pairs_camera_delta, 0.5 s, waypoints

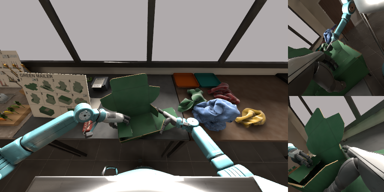R 66 164 613, -92 39 -4, -33 -74 58, 96, tips 18 -33 113, 28 146 93, 4 153 102. L -129 172 562, 14 62 77, -95 29 -7, 48, tips 15 -15 124, 21 -78 125, 4 -78 125. Base. Head 0 49. Camera 1453, 0 -66 -75

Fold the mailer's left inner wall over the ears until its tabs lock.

R: position x=-3 y=+2 z=-2 rotation rx=-0.1 ry=+0.5 rz=+0.6 thumb thumb_x=+0 thumb_y=+0 thumb_z=+0 index index_x=-2 index_y=-11 index_z=+12 middle middle_x=+0 middle_y=+0 middle_z=+0 | L: position x=+0 y=+1 z=+1 rotation rx=-0.1 ry=+0.1 rz=+0.2 grip=-4 thumb thumb_x=-1 thumb_y=-3 thumb_z=+0 index index_x=+0 index_y=+1 index_z=+0 middle middle_x=+0 middle_y=+2 middle_z=+0 | base forward=+0 left=+0 turn_left=+0.0 | head pan=+0.2 tilt=-0.1
